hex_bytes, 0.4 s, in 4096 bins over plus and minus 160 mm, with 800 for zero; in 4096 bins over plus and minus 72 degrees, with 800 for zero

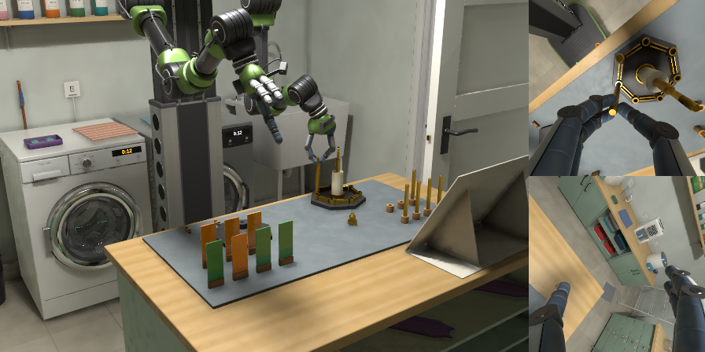R 19 279 1197, 40 59 -70, -7 -74 -67, 126, tips 0 -75 146, 12 74 147, -12 74 147. L 170 554 1788, -7 100 0, 99 7 -13, 1, tips 0 9 145, 12 -9 146, -12 -9 147. Base. Camera 1573, -1 32 95, 100 2 0

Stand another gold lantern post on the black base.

8008008008008008000008008008008008008008008008007FC80D839800800800FFF800800800800800800800800800800800800
